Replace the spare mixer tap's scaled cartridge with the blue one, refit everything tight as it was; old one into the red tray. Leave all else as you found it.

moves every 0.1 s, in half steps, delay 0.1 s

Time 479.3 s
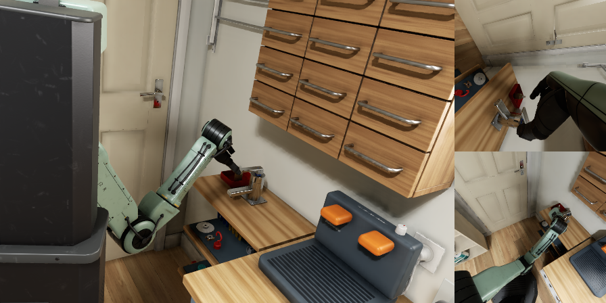C522 R523626532561570537450498587046t519511649i519601650m508553590r486548580e461640441

hold
hold
hold
hold
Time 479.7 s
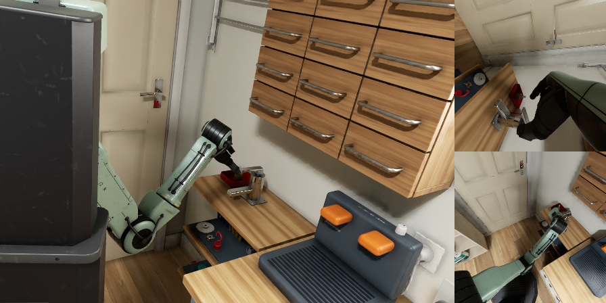C522 R523626532561570537450498587046t519511649i519601650m508553590r486548580e461640441

hold
hold
hold
hold
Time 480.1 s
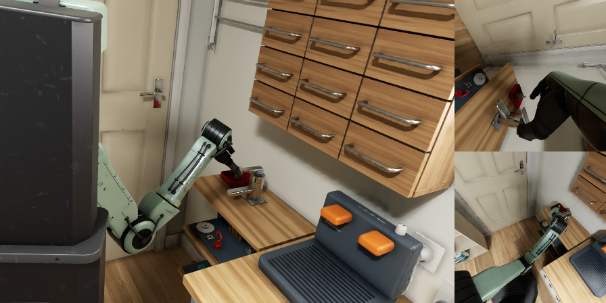C522 R523626532561570537450498587046t519511649i519601650m508553590r486548580e461640441

done
